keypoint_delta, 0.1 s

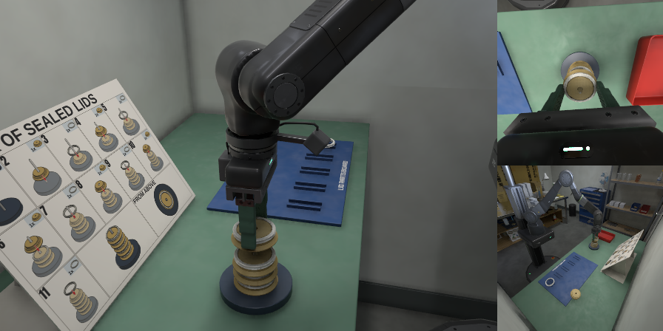R -4 345 503, -1 100 0, -24 0 -97, 62. Base. Camera 1226, -2 44 90, 100 4 0

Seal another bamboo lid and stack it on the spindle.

R500506500497500490502500509 B500500500
